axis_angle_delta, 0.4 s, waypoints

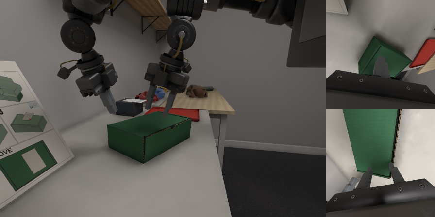R 498 -17 934, 30 -3 -95, -94 15 -30, 47. L 626 13 932, -16 -36 -92, -2 -93 37, 0. Base. Camera 348 469 1052, 26 -94 -22, -96 -26 1

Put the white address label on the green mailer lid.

right position: 6.9 -14.8 -0.5; rotation: -0.18 -0.88 0.44 5.3
left position: -0.3 -1.5 0.0; rotation: -0.45 0.76 0.46 6.2; gripper: 0.0
base: 0.0 0.0 0.0
